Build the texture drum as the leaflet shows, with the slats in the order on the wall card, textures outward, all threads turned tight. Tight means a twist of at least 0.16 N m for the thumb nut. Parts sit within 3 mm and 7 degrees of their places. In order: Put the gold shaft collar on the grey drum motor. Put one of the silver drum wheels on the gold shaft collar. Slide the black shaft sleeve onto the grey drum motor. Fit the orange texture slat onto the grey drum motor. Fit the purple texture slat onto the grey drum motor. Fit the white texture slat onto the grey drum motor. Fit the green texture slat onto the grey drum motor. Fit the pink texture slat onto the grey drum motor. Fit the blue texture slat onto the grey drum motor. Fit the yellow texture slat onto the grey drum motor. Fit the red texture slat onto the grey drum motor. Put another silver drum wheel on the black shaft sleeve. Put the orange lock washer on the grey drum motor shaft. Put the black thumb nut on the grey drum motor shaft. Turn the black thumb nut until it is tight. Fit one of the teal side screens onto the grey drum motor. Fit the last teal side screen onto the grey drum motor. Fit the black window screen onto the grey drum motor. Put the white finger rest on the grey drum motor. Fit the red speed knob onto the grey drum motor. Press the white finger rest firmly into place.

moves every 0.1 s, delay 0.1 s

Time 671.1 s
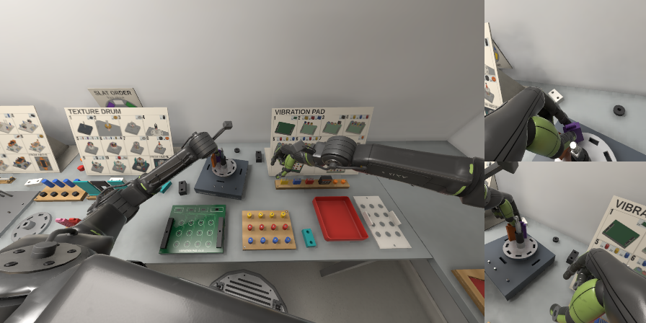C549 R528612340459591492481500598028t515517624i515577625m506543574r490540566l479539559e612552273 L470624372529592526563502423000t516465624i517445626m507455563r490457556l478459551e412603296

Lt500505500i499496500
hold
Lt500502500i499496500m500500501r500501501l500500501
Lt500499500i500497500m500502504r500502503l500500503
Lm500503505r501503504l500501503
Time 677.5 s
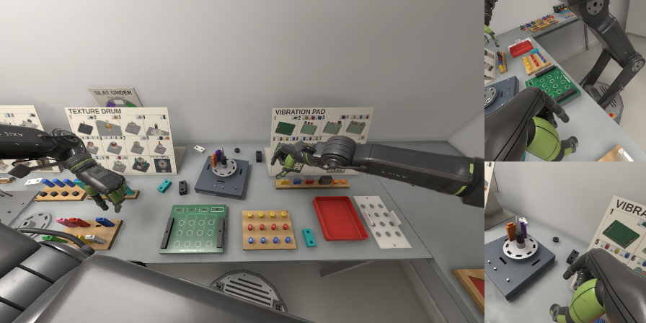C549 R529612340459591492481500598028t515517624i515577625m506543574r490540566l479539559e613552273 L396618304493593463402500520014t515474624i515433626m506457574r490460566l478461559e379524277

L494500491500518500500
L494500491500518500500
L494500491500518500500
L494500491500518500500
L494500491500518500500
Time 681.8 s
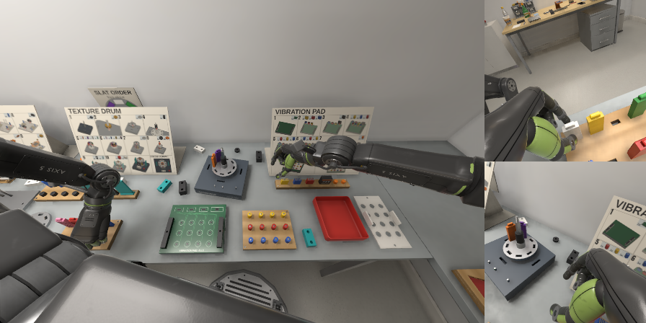C549 R528612340459591492481500598028t515517624i515577625m506543574r490540566l479539559e613552273 L380635288462593498495500600007t515470624i516438626m506457574r490460566l478461559e381527284

Li500505500
Lt500497500
Lt500496500i500504500
Lt500495499i501506498
Lt501484494i503517493m500500497r500499498l501500498
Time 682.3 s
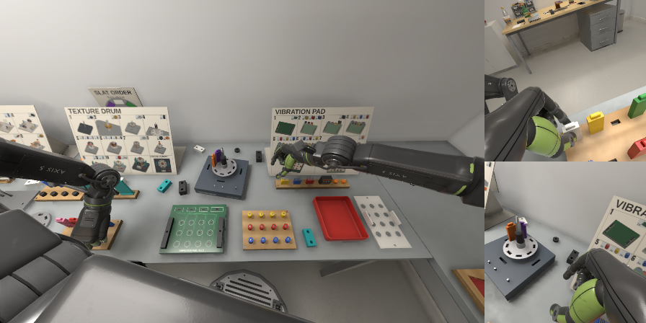C549 R528612340459591492481500598028t515517624i515577625m506543574r490540566l479539559e613552273 L380635288462593498495500600001t515467625i516443626m506457574r490460566l478461559e381527284

Lt503474488i505526486r500500497
Lt504471487i506528485m500500497r500500497l501500497
Lt504471487i506528485m500500497r500500497
Lm500500497r500500497l500500498
Lm500500497r500500497l500500498
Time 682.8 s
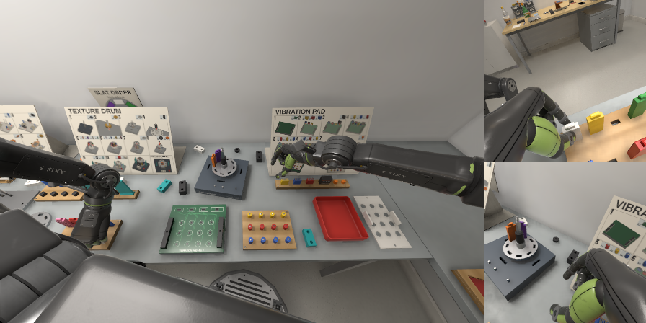C549 R528612340459591492481500598028t515517624i515577625m506543574r490540566l479539559e613552273 L380635288462593498495500600000t515465624i516446625m507456570r490460562l479461556e381527284

Lm500500497r500500497l500499498
L501497499
L501493499m500500497r500499497l500499498
L501490499
L500489500m500500497l500499498
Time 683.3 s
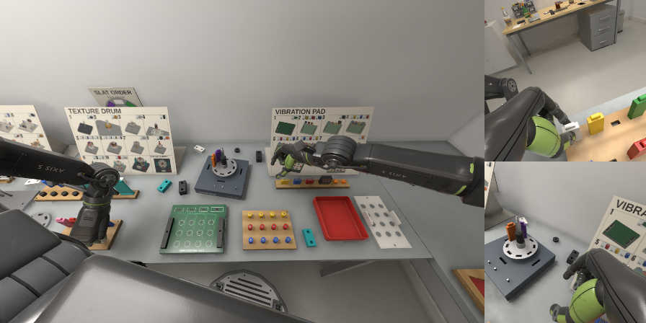C549 R528612340459591492481500598028t515517624i515577625m506543574r490540566l479539559e613552273 L380634288462593498495500600000t515465624i516445625m507456566r490459558l479459553e382526284

L500487500
L501482499m500499498r499499499l500499499
L501476499
L501471499500499500500
L502470500500497500500r500498499
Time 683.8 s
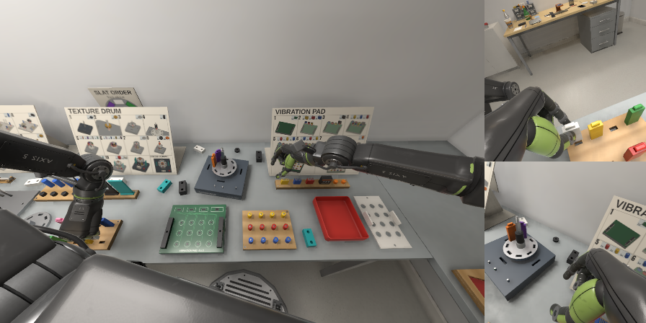C549 R528612340459591492481500598028t515517624i515577625m506543574r490540566l479539559e613552273 L380624288463593498495500600000t515465624i516445625m507455563r490458556l478458551e384518282

L503472503500494501500
L504478505500490501500
L506487507500487500500
L507494508500485500500
L508497508500484500500
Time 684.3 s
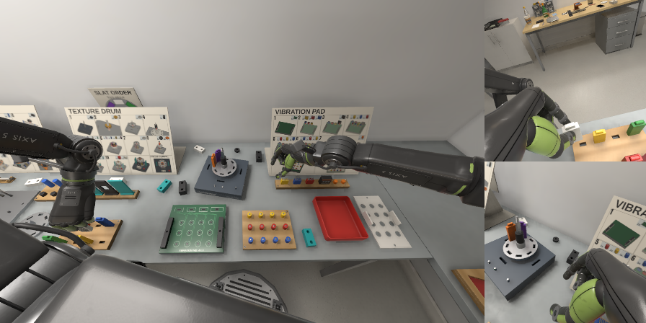C549 R528612340459591492481500598028t515517624i515577625m506543574r490540566l479539559e612552273 L382613291463593492478500598000t515465624i516445625m507455563r490457555l478458551e387510278

L508498509500483500500e498507506
L508499509500482500500
L509498509500482500500
L509498510501482500500
L509498510501482500500
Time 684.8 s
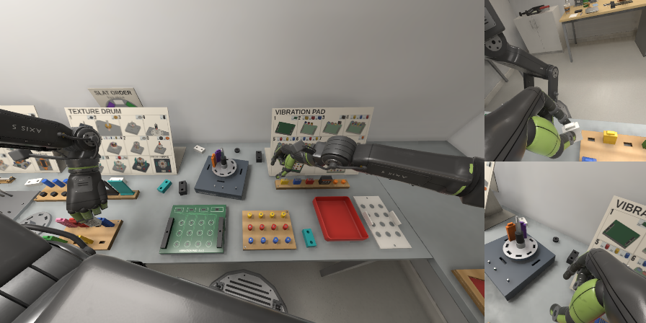C549 R528612340459591492481500598028t515517624i515577625m506543574r490540566l479539559e613552273 L387613296468593480447500585000t515465624i516445625m507455563r490457555l478458551e386514280

L508498509500482500500
L508498510500482500500
L508499509500482500500
L508499508500482500500
L508498508500482500500
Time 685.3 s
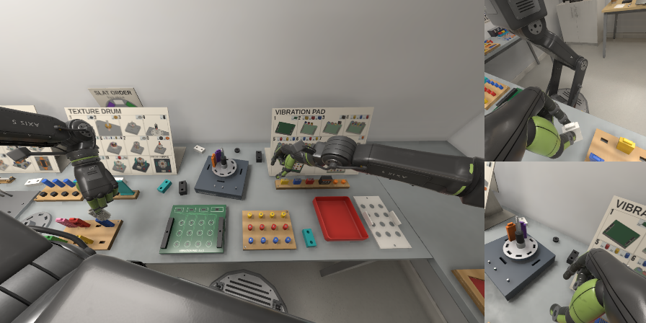C549 R528612340459591492481500598028t515517624i515577625m506543574r490540566l479539559e613552273 L391613302476592470422500562000t515465624i516445625m507455563r490457555l478458551e384518281

L508498509501482500500
L508498509501482500500
L508498508500482500500
L508498508500482501500
L508498509500482500500
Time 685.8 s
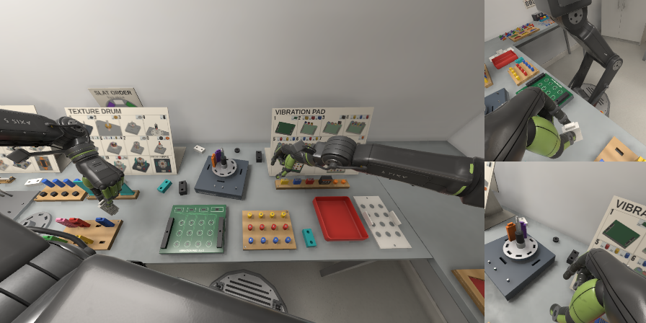C549 R529612340459591492481500598028t515517624i515577625m506543574r490540566l479539559e613552273 L396612307488592464405500532000t515465624i516445625m507455563r490457555l478458551e382520280

L508499509501483500500
L508499509501482500500
L508498508500482500500
L507498509500482500500
L507498509500482500500
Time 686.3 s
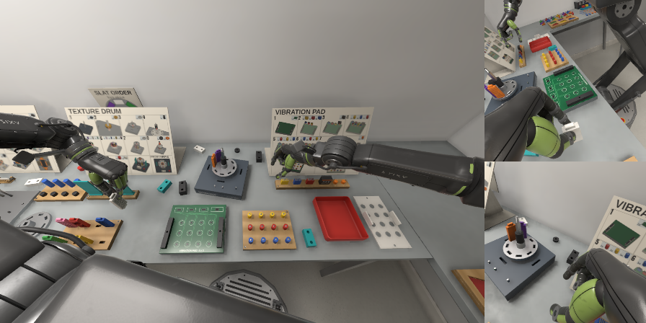C549 R529612340459591492481500598028t515517624i515577625m506543574r490540566l479539559e613552273 L400612312500592462400500498000t515465624i516445625m507455563r490457555l478458551e381521278

L508498509500482500500
L508498508501482500500
L508498508501483501500
L509497508500483500500
L510497511500482500500
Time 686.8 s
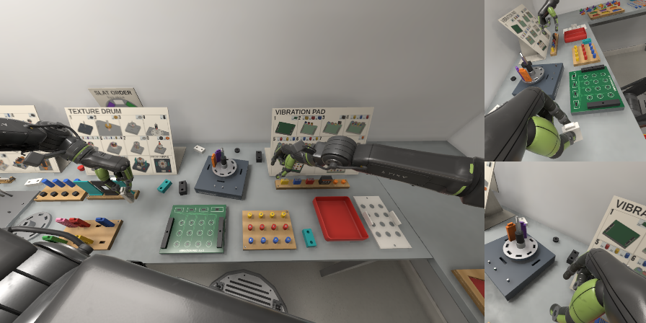C549 R529612340459591492481500598028t515517624i515577625m506543574r490540566l479539559e613552273 L405612318513592464406499465000t515465624i516445625m507455563r490457555l478458551e380519275

L512497513501482500500
L515498516501482500500
L517498518500482500500
L520499521500482500500
L523499525501482500500
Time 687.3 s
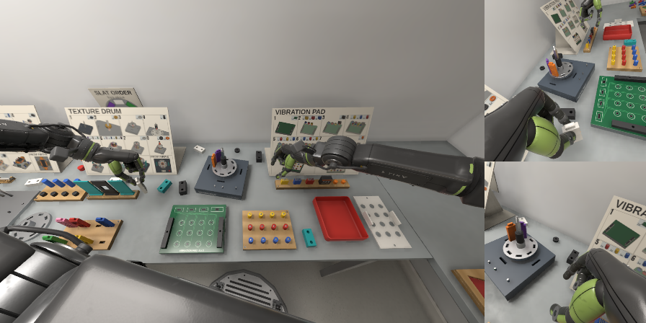C549 R529612340459591492481500598028t515517624i515577625m506543574r490540566l479539559e613552273 L413611328524592470424499435000t515465624i516445625m507455563r490457555l478458551e381517274

L525500528500482500500
L527500530500482501500
L528499531501482501500
L529498532501482500500
L528498531501482500500
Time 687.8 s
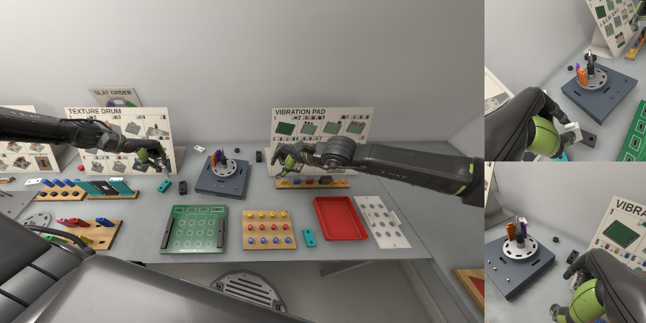C549 R528612340459591492481500598028t515517624i515577625m506543574r490540566l479539559e613552273 L427612345532592480450498413000t515465624i516445625m507455563r490457555l478458551e385516281

L528498531501481500500
L528499531501482500500
L530500532501482500500
L530499532501482500500t505471487i505527486
L529498532501481500500
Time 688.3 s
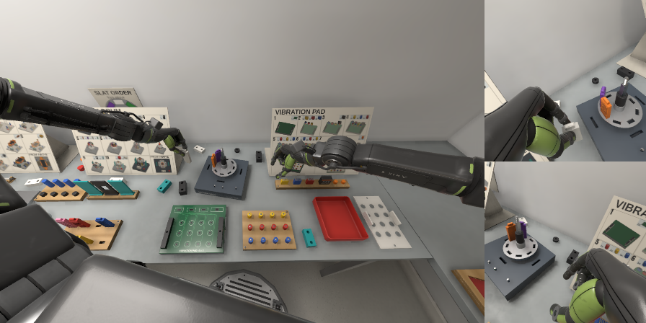C549 R528612340459591492481500598028t515517624i515577625m506543574r490540566l479539559e612552273 L442612363537592492482498402000t515465624i516445625m507455563r490457555l478458551e394515293

L529498531501482500500
L530499531501482500500
L530499528500485500500
L530498523500489500500e536501521
L532498516e528505516
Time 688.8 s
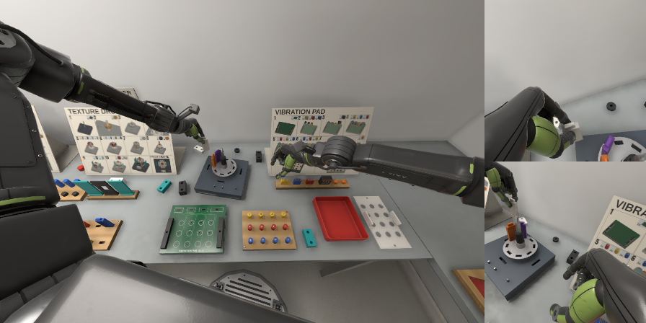C549 R528612339459591492481500598028t515517624i515577625m506543574r490540566l479539559e612552273 L458612380538592503513498401000t515465624i517445625m507455563r490457555l478458551e412514307

L532500508501500501500e517510513
L531501502501506500500e508512510
L529502496501510500500e504512508
L523503491500511500500e501510505
L516502489500511500500e496509503
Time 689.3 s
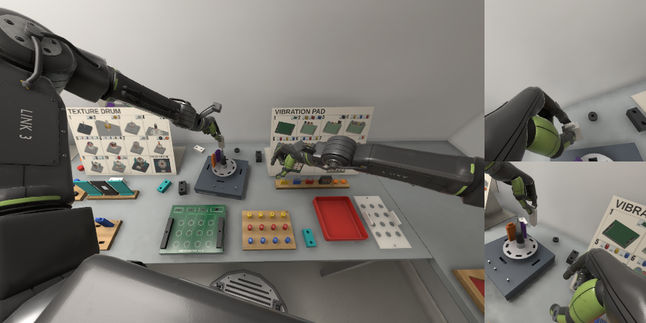C549 R528612339459591492481500598028t515517624i515577625m506543574r490540566l479539559e612552273 L474613383538593501506499400000t515465624i517445625m507455563r490457555l478458551e420518313

L508502487500510500500e490508500
L503502484500509499500e488507498
L501504485500507499500e490507498
L500507490501504500500e494508501
L500510494e497510503
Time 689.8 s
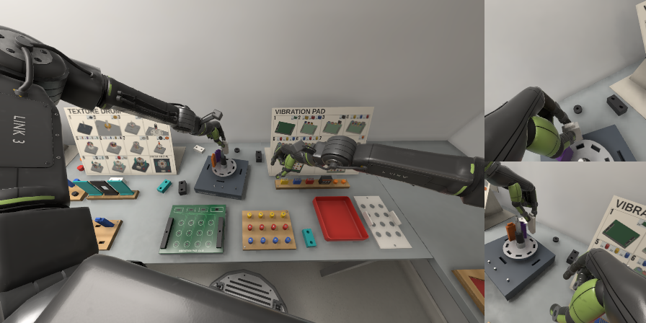C549 R528612339459591492481500598028t515517624i515577625m506543574r490540566l479539559e612552273 L478616376538592495490499401000t515465624i517445625m507455563r490457555l478458551e415522313

L500510497500501500500e497512503
L499508499e498510503
L500502499e500505502
Le502501501
hold
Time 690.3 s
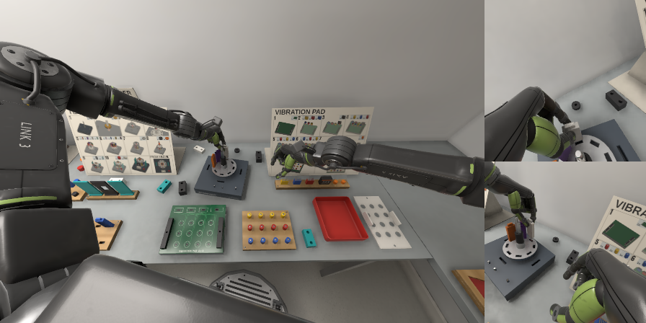C549 R528612339459591492481500598028t515517624i515577625m506543574r490540566l479539559e612552273 L478620375538592495489499401000t515465624i517445625m507455563r490457555l478458551e412527314

hold
Lt506471487
hold
L501500499
L501500498
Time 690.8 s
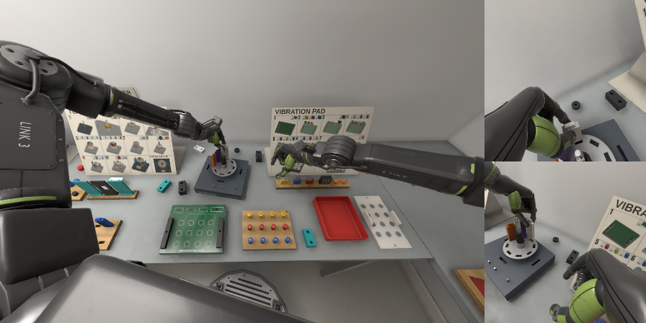C549 R528612339459591492481500598028t515517624i515577625m506543574r490540566l479539559e612552273 L478620375538592495489499401000t516464624i517445625m507455563r490457555l478458551e412527314

hold
hold
hold
L501501498501499500500
L501503498
L500503499501499500500
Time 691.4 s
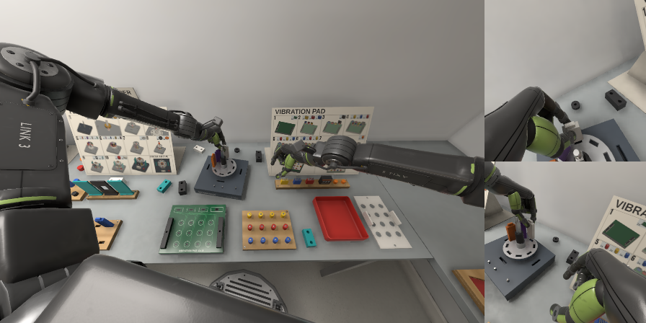C549 R528612339459591492481500598028t515517624i515577625m506543574r490540566l479539559e612552273 L478620375538593495489499401000t516464624i517445625m507455563r490457555l478458551e412528314

L500503499502499500500
hold
hold
hold
L501501499e507496503
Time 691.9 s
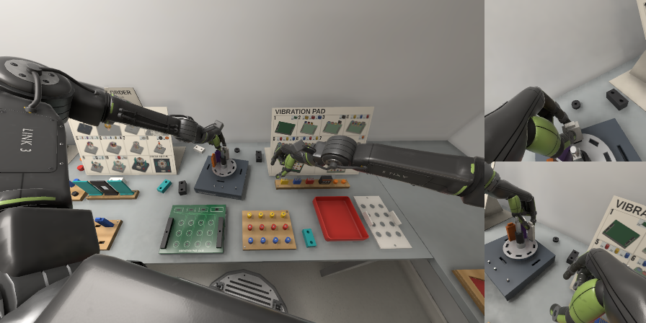C549 R528612339459591492481500598028t515517624i515577625m506543574r490540566l479539559e612552273 L478622375538593498490501400000t516464624i517445625m507455563r490457555l478458551e410532314

L501503499e509496504
L501503499e508498503
L500504498e507499503
L500503498500499500500e506499503
L500502498e506499503
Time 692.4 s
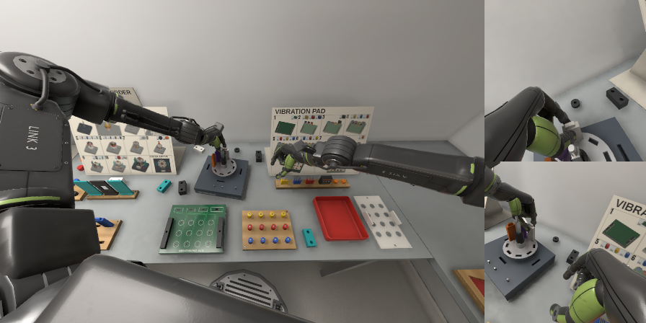C549 R528612339459591492481500598028t515517624i515577625m506543574r490540566l479539559e612552273 L478624375538593497490501400000t516464624i517445625m507455563r490457555l478458551e412531315

L500502499e505500502
Le503501502
hold
hold
Lt503478491i503522490
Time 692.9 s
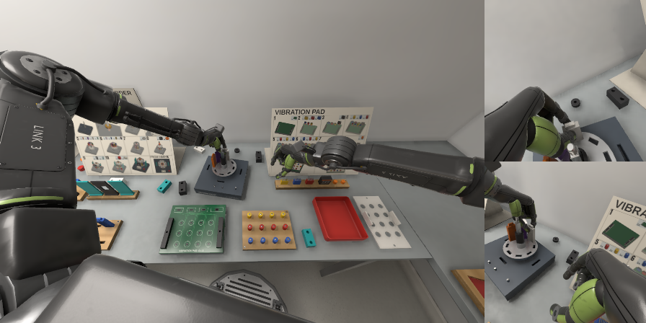C549 R528612340459591493481500598028t515517624i515577625m506543574r490540566l479539559e612552273 L478625375538593498491501400000t517464624i517445625m507455563r490457555l478458551e413531316

Lt501492498i501508498
Lt500501500i500499500
Lt500503500i500497500
Lt500504499i499496499
Lt500503500
Li499497500m500500501
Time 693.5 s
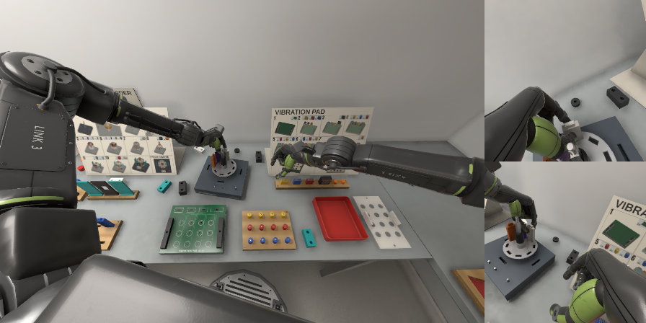C549 R528612339459591492481500598028t515517624i515577625m506543574r490540566l479539559e612552273 L478626375538593498491501400004t517468624i517442625m507455563r490457555l478458551e413531316

Lt499500500m500500502r500501502l500500503
Lt499499500i499498500m500501507r500502506l501502505
Lm500501505r500502504l501502506
Lt499500501m500502505r500502506
Lm500502504r500501505
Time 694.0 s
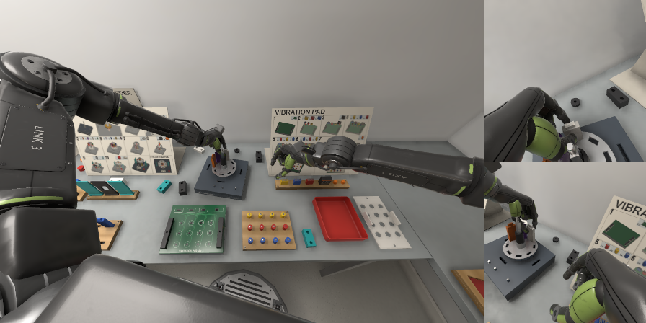C549 R528612339459591492481500598028t515517624i515577625m506543574r490540566l479539559e612552273 L478626375538593498491501400007t516469624i516438625m507456568r490459560l479460556e413531316

Ll500500502
L500497498m500500502r500500502
L499492499m499499501r500500501
L497486499m499499501r500500501l500501501
L496483499m500499501
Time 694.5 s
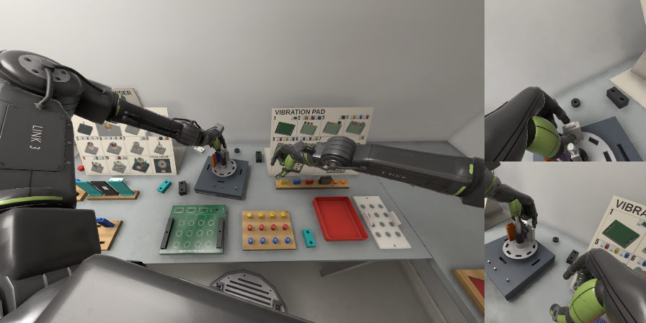C549 R528612339459591492481500598028t515517624i515577625m506543574r490540566l479539559e612552273 L478624375538593498491501400006t515469625i516438625m507458572r490460565l479460559e413530315

L495483499499501500500m500499502
L494484497
L493485496500502501500
L488489493500506501500
L483493490500509500500
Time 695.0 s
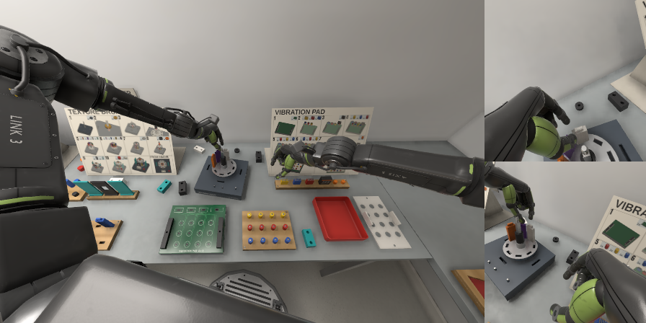C549 R528612339459591492481500598028t515517624i515577625m506543574r490540566l479539559e612552273 L475616374537593497490500401007t515469625i516438625m506457574r490460566l478461560e414521312

L476496484499512500500
L471497480499515500500
L468497479500517500500
L466498477500518500500t500505500i499495501
L468497477500518500500
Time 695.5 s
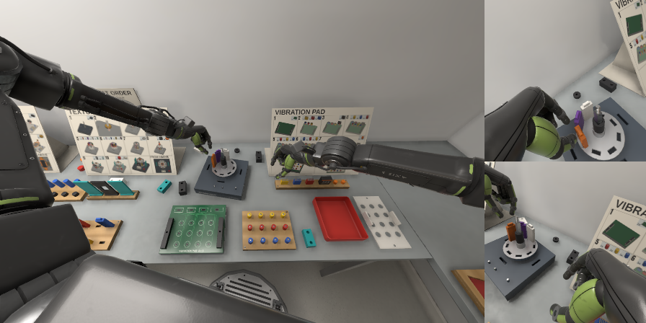C549 R528612339459591492481500598028t515517624i515577625m506543574r490540566l479539559e612552273 L461614366535593487466500406007t515469625i516438625m506457574r490460566l478461560e405517305

L468496478500518500500i500496500
L469497478500518500500
L468498478499518500500
L468498478499518500500
L468498478500518501500
